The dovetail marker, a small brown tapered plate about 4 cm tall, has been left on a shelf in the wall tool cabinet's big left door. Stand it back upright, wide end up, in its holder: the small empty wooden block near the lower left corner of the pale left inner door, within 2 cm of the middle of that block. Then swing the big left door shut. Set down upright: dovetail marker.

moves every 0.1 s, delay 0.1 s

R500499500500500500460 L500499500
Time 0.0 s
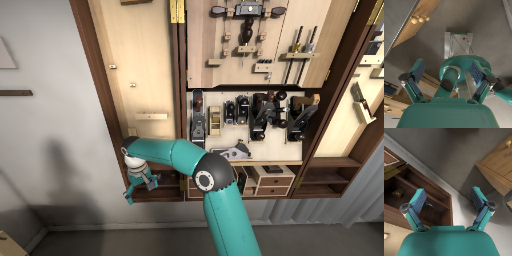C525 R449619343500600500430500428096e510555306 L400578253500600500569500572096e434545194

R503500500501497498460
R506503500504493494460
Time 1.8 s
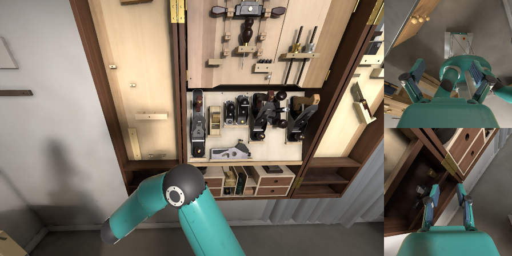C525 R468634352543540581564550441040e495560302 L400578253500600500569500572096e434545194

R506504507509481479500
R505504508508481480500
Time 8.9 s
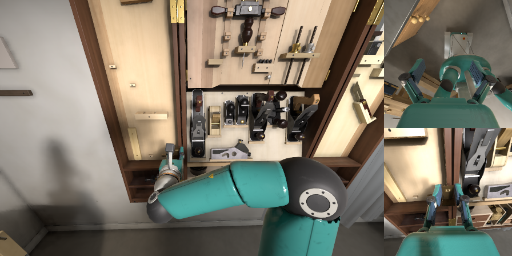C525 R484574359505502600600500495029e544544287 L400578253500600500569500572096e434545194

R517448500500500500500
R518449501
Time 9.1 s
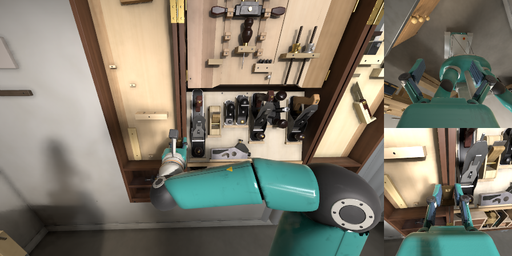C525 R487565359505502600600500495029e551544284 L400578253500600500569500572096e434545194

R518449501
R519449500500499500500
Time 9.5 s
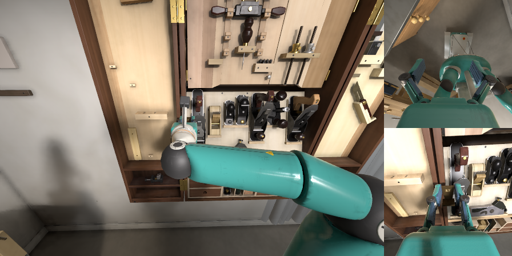C525 R496541360504503600600500496029e561546280 L400578253500600500569500572096e434545194

R522451502
R523451504501498500500
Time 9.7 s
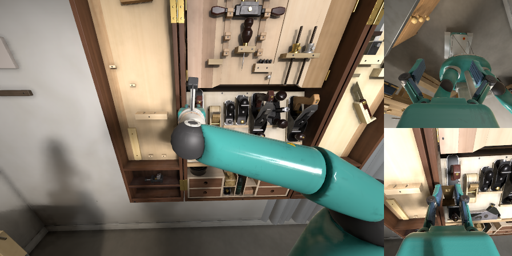C525 R501530360502504600600500498029e564547279 L400578253500600500569500572096e434545194

R523451505501497500500
R524452507501497500500
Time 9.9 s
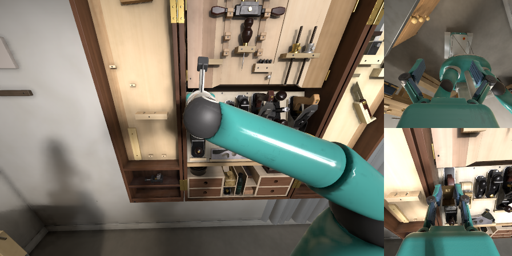C525 R506519361501503600600500499029e566548279 L400578253500600500569500572096e434545194

R525453510501498500500
R524455516502499500500
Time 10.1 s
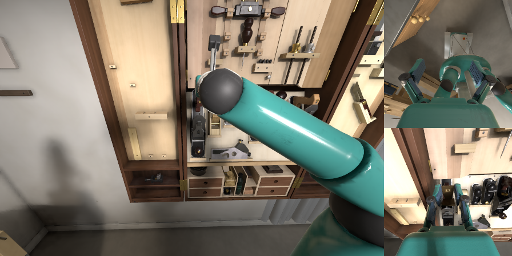C525 R511509363499503600600500501029e566548279 L400578253500600500569500572096e434545194

R522458520
R519466518503500500500
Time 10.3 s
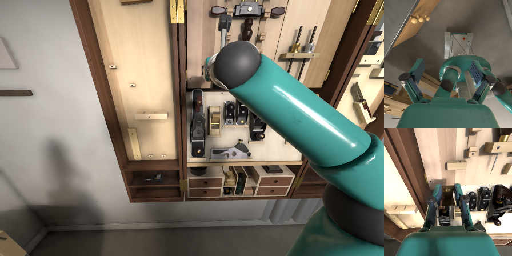C524 R517500367498503600600500502029e563547279 L400578253500600500569500572096e434545194

R514476513
R507487507502501500500
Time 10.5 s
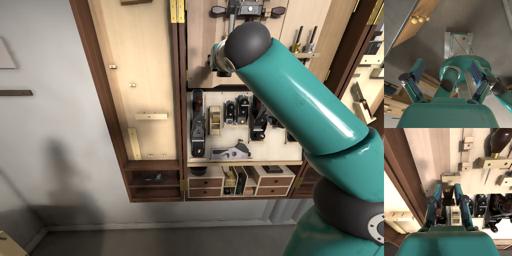C525 R520493370497501600600500503029e559546280 L400578253500600500569500572096e434545194

R502495502
R500498500501500500500
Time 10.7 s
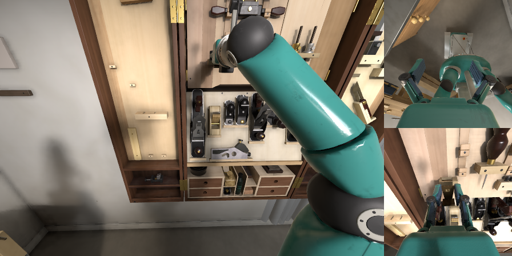C525 R521491372498500600600500502029e557545281 L400578253500600500569500572096e434545194

hold
hold
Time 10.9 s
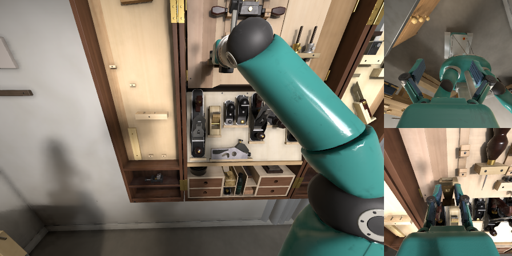C525 R521491372498499600600500502029e557545281 L400578253500600500569500572096e434545194

R499490502501500500500
R497481506502500500500
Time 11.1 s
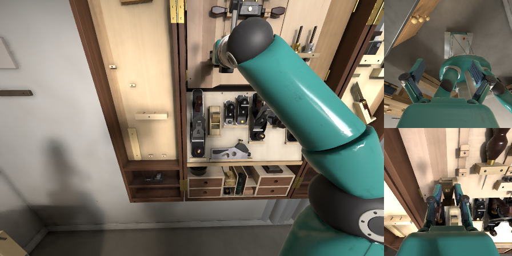C525 R521491372498499600600500502029e557545281 L400578253500600500569500572096e434545194

R497478510503500500500
R499479514505501500500
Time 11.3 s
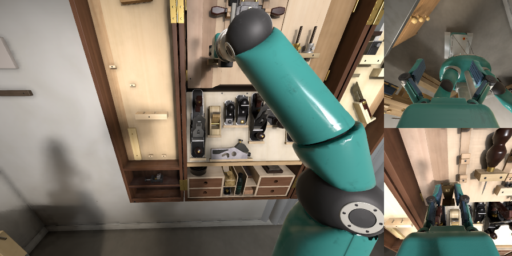C525 R521486374498498600600500502029e553544283 L400578253500600500569500572096e434545194

R500483519506501500500
R500490522506500500500
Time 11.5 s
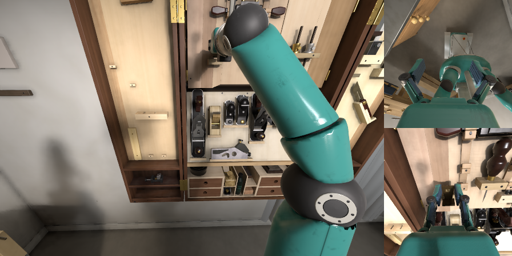C525 R521482377498494600600500502029e548544285 L400578253500600500569500572096e434545194

R500497522505500500500
R501501519504500501500
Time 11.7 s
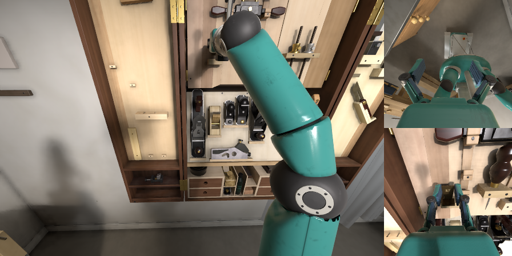C525 R520481382498490599600500502029e544544288 L400578253500600500569500572096e434545194

R500502513
R500503508501500500500
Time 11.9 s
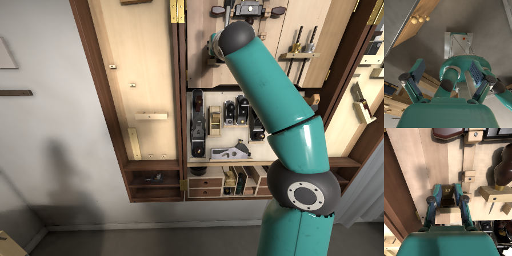C525 R521482386498487599600501502029e544544289 L400578253500600500569500572096e434545194

hold
R501499500
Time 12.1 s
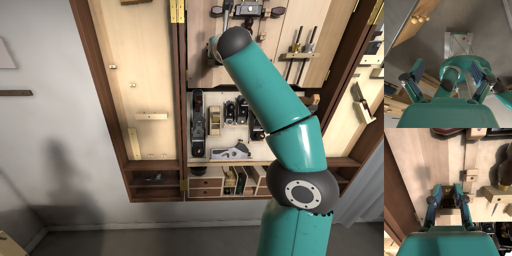C525 R520483388498487599600500502029e544545289 L400578253500600500569500572096e434545194

hold
hold
hold
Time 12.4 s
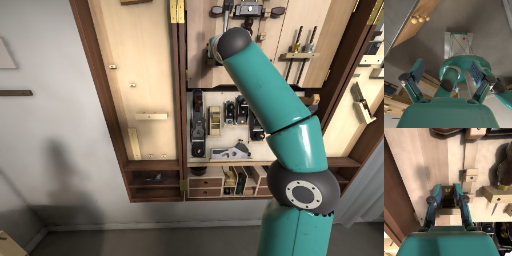C525 R520483388498487599600500502029e544545289 L400578253500600500569500572096e434545194

R500500500
R500502499
hold
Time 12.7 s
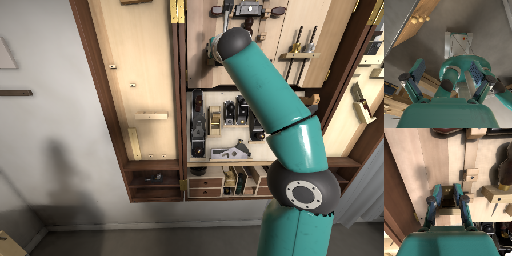C525 R520483388498487599600500502029e544545289 L400578253500600500569500572096e434545194

R501499498
R501501499497500500500
